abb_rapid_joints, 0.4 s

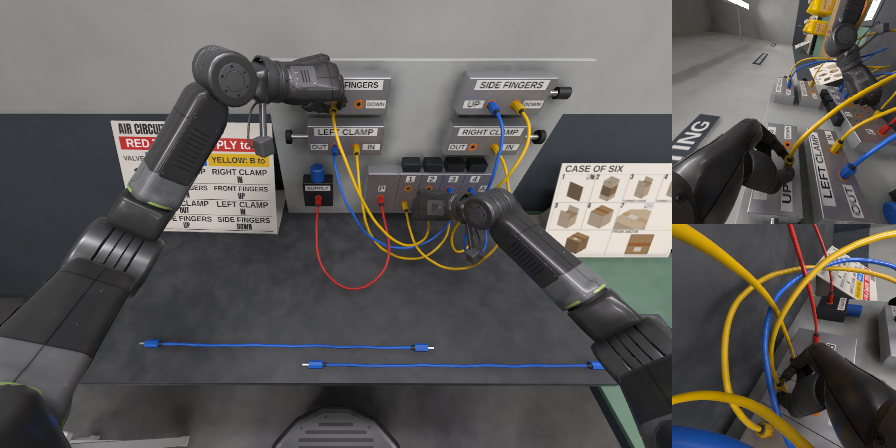R joints 38 41 -40 89 55 -45 -73, 601 -244 82, 72 -24 -65, 17 97 -17, 0, tips 10 36 123, 16 56 125, 7 45 63, -10 43 56, -22 42 51. L joints 64 19 -37 89 65 -58 -52, 608 4 367, 71 -24 -66, 1 94 -34, 2, tips 14 -34 124, 16 -57 126, 6 -45 63, -10 -43 56, -22 -42 51. Torso joints 379. Base. Head 0 48. Camera 71 -1 619, 67 0 -74, 0 -100 0
T_ROB_R: MoveAbsJ [37.7,41.0,-40.4,88.7,54.6,-44.9,-73.3], vmax, fine, tool0;
T_ROB_R: g_MoveTo 0.0;
T_ROB_R: Set_thumb [9.7,36.1,123.4];
T_ROB_R: Set_index [16.0,56.4,125.1];
T_ROB_R: Set_middle [6.8,44.8,62.5];
T_ROB_R: Set_ring [-10.0,43.2,55.8];
T_ROB_R: Set_little [-21.8,41.9,50.8];
T_ROB_L: MoveAbsJ [64.4,18.9,-36.8,89.1,65.0,-58.1,-51.8], vmax, fine, tool0;
T_ROB_L: g_MoveTo 2.0;
T_ROB_L: Set_thumb [13.8,-34.3,124.2];
T_ROB_L: Set_index [16.4,-57.5,125.8];
T_ROB_L: Set_middle [6.2,-45.1,62.7];
T_ROB_L: Set_ring [-10.5,-43.2,55.7];
T_ROB_L: Set_little [-21.9,-41.6,50.9];
Set_torso [378.5];
Set_base [0.0,0.0,0.0];
Set_head [0.0,48.0];

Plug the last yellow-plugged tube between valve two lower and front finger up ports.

T_ROB_R: MoveAbsJ [37.2,41.5,-40.3,89.5,54.5,-44.9,-73.0], vmax, fine, tool0;
T_ROB_R: Set_thumb [14.7,47.1,120.4];
T_ROB_R: Set_index [18.0,44.4,121.1];
T_ROB_R: Set_middle [6.8,44.9,62.5];
T_ROB_R: Set_ring [-10.1,43.4,55.6];
T_ROB_R: Set_little [-21.5,41.9,50.7];
T_ROB_L: MoveAbsJ [64.5,18.8,-36.8,88.6,65.1,-58.0,-52.2], vmax, fine, tool0;
T_ROB_L: g_MoveTo 0.0;
T_ROB_L: Set_thumb [16.0,-60.7,113.7];
T_ROB_L: Set_index [20.9,-31.3,113.5];
T_ROB_L: Set_middle [6.1,-45.2,62.7];
T_ROB_L: Set_ring [-10.7,-43.6,55.4];
T_ROB_L: Set_little [-21.5,-41.6,50.9];
Set_base [-0.1,0.0,0.0];
